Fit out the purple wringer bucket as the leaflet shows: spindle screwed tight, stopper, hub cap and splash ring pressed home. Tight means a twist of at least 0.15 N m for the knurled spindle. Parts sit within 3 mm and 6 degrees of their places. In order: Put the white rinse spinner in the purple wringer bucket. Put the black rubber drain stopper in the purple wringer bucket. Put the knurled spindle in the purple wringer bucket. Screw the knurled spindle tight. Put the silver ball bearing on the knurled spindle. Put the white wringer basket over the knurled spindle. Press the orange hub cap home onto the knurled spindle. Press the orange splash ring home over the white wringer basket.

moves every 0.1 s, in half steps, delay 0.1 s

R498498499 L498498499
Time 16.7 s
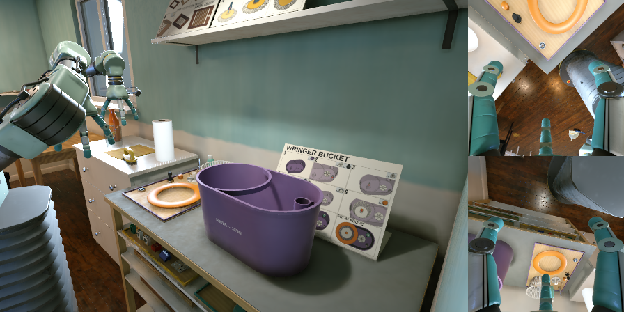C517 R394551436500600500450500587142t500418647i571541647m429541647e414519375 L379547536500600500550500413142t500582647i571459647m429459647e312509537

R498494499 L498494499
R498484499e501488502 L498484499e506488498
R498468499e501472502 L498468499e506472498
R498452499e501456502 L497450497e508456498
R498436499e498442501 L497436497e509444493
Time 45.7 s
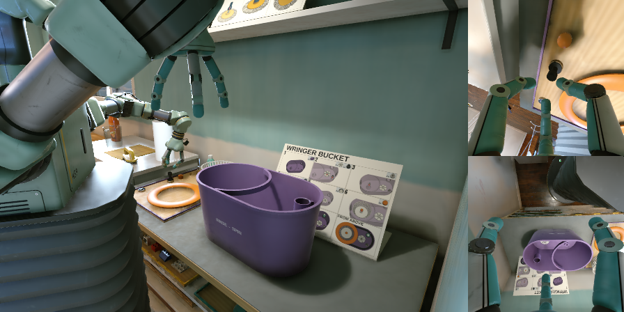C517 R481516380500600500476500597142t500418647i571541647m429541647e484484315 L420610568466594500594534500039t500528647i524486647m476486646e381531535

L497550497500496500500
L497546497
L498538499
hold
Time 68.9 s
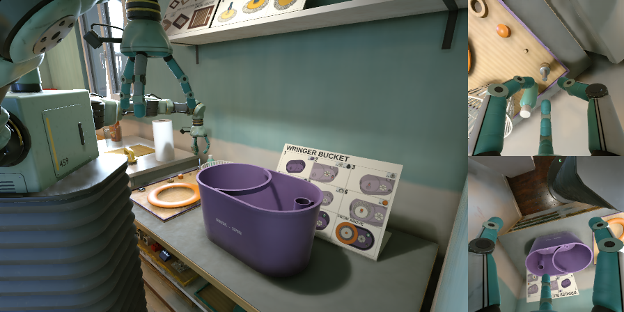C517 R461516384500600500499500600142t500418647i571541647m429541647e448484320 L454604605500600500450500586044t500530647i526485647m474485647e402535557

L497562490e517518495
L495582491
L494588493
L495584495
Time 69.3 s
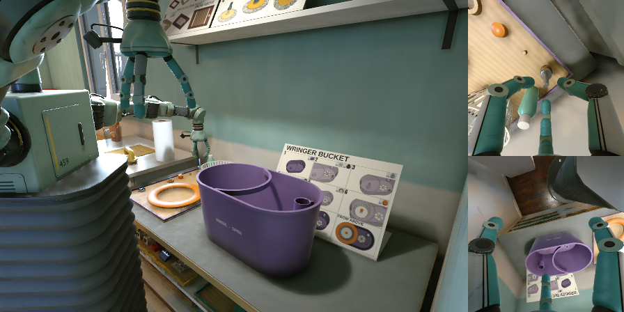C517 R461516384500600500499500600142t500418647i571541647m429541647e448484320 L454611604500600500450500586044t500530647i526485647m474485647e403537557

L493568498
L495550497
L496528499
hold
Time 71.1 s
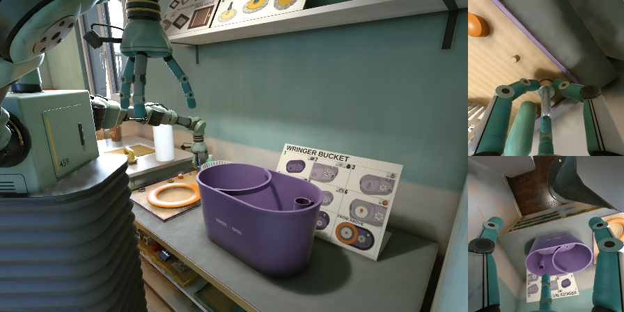C517 R461516384500600500499500600142t500418647i571541647m429541647e448484320 L454626604500600500450500586025t500521646i517490646m483490646e408544555

Lt500489495i487508493m513508493
hold
Lt500491496
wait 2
L497482497
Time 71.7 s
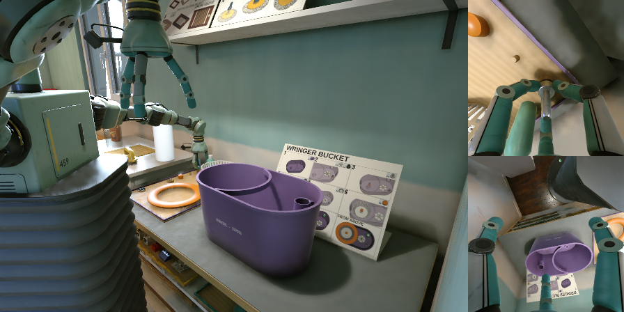C517 R461516384500600500499500600142t500418647i571541647m429541647e448484320 L454626604500600500450500586022t500520645i516491645m484491646e408544555

L497468497
L497448497
L498430492500502500500
L502404479500504500500
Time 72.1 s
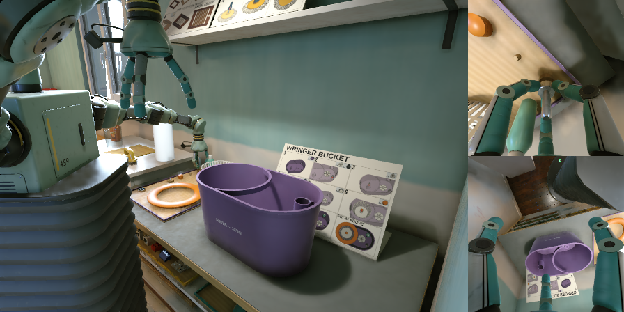C517 R461516384500600500499500600142t500418647i571541647m429541647e448484320 L454623604500600500450500586022t500520645i516491645m484491646e406542556

L508384462500506500500
L516374439500508500500
L523374419500510500500
L530382400500510500500
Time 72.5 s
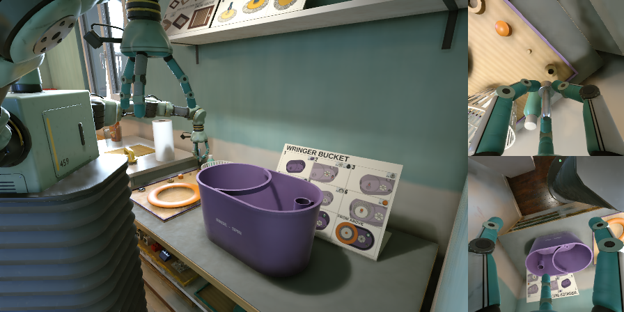C517 R461516384500600500499500600142t500418647i571541647m429541647e448484320 L455608600500600500452500588022t500520645i516491645m484491646e399535558

L535392388500510500500
L537404380500508500500
L540416375500508500500
L541426370500508500500
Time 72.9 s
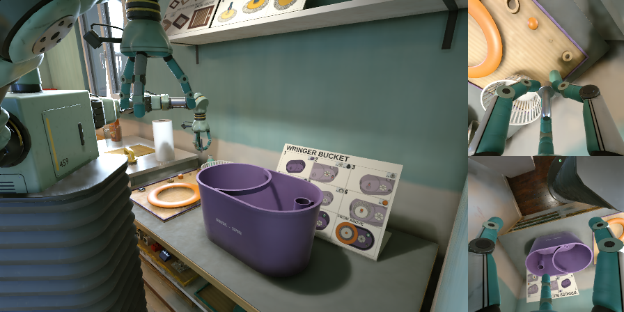C517 R461516384500600500499500600142t500418647i571541647m429541647e448484320 L460591584500600500457500590022t500519645i516491645m484491646e394531559

L542432368500508500500
L543438363500508500500
L544444359498508501500
L543450357i489508494m513507493
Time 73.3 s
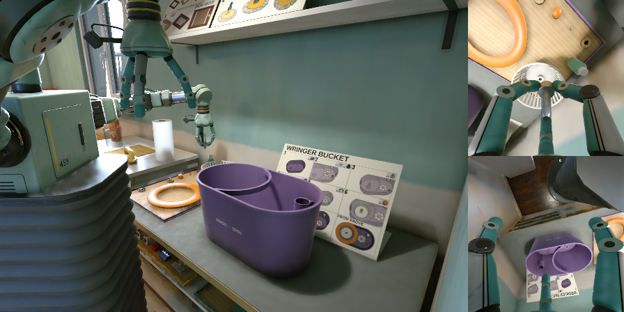C517 R461516384500600500499500600142t500418647i571541647m429541647e448484320 L467581565500600500460500592022t500519645i516491645m484491646e396529559

L544454353498506501500e567480481
L544458351500508500500
L545460348500508500500
L545460348500508500500
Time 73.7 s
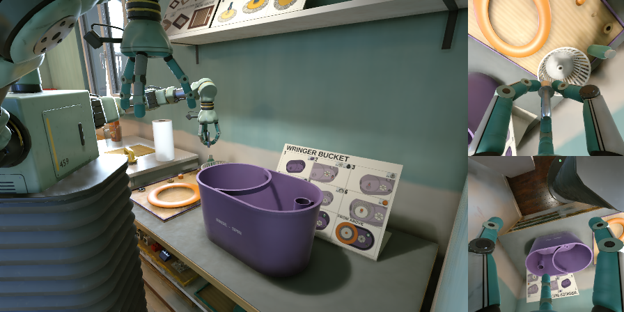C517 R461516384500600500499500600142t500418647i571541647m429541647e448484320 L474574543500600500464500593022t500520645i516491645m484491645e405527556

L545464348
L546470350498508501500
L546478350
L546486350500508500500
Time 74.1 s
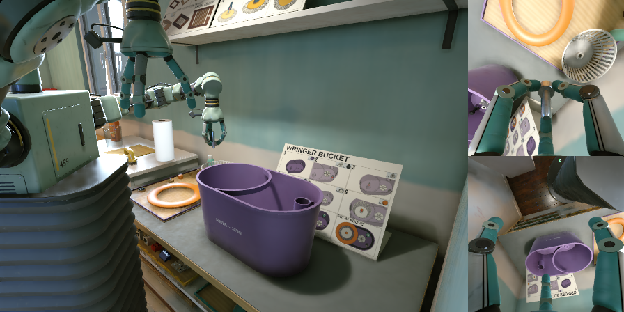C517 R461516384500600500499500600142t500418647i571541647m429541647e448484320 L481569520500600500467500594022t500520645i516491645m484491645e419524551

L547492348499508498500
L545498348499508498500
L545502348499508498500
L544510351500508500500
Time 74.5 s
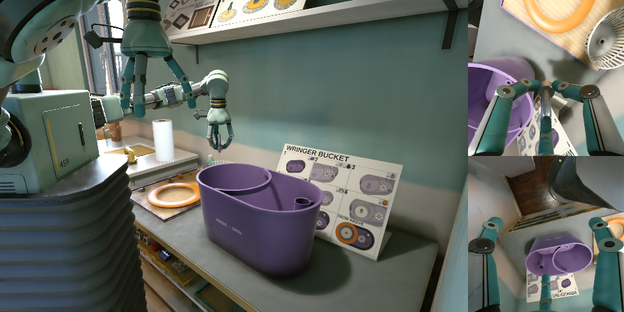C517 R461516384500600500499500600142t500418647i571541647m429541647e448484320 L489568497500600500471500596022t500520645i516491645m484491645e435523541

L544518353500510500500
L543534355498510501500
L542550360498510499500
L534574374498510499500
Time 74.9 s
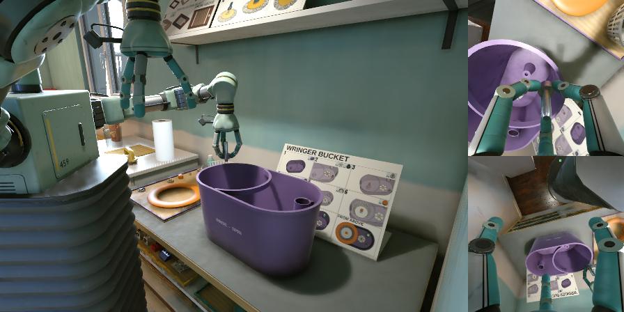C517 R461516383500600500499500600142t500418647i571541647m429541647e448484320 L496571475500600501475499597022t500520645i516491645m484491645e450524527

L527594395499510498500
L515606427500510500500
L507606457
L502590479
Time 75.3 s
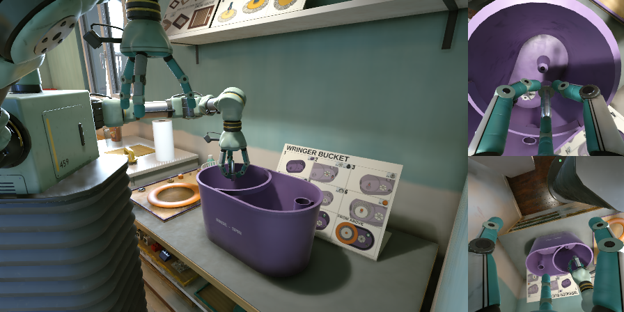C517 R461516383500600500499500600142t500418647i571541647m429541647e448484320 L501584458500600500481500598022t500520645i516491645m484491645e459533514

L500568492499502498500
L499540496i488506494m512508494
hold
hold
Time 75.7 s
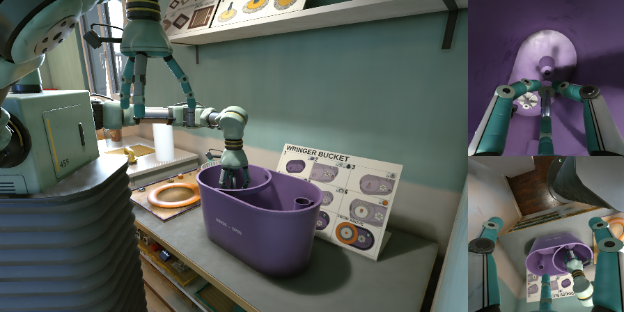C517 R461516383500600500499500600142t500418647i571541647m429541647e448484320 L501596455500600500482500598022t500520645i516491645m484491645e460541512

hold
L498498501
hold
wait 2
L497496503
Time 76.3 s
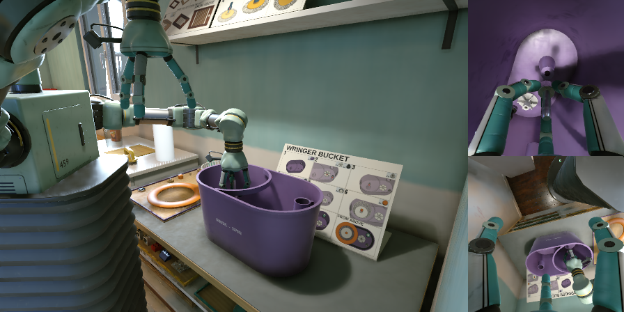C517 R461516383500600500499500600142t500418647i571541647m429541647e448484320 L502598455500600500483500598022t500519645i516491645m484491646e460541512

hold
L497498503
hold
hold
L496508501
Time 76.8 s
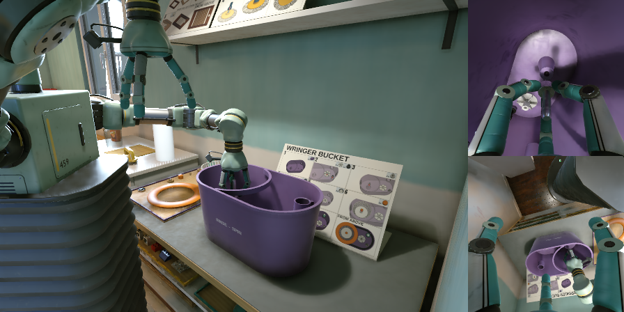C517 R461516383500600500499500600142t500418647i571541647m429541647e448484320 L501598455500600500483500598022t500519645i516491645m484491646e459541512

L497522503
L495536504
L496542501
L496540501
